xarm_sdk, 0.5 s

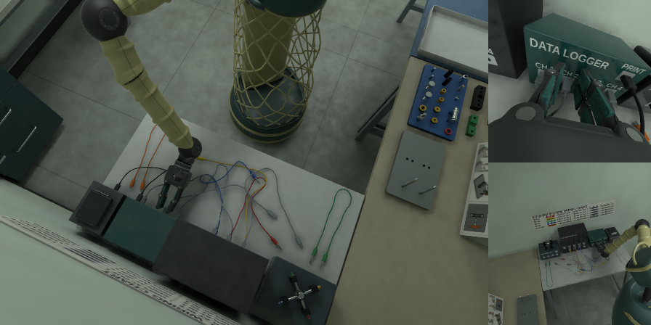R 696 -759 67, 68 -65 -32, -69 -72 0, 28. Base. Camera 983 -580 1175, -30 13 -95, 34 94 2
arm.set_servo_cartesian([695.9, -758.9, 67.4, 179.4, -71.3, -43.1])
arm.set_gripper_position(213)
base.move(0.0, 0.0, 0.0)

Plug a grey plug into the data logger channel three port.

arm.set_servo_cartesian([674.2, -736.0, 84.8, 179.6, -71.3, -43.3])
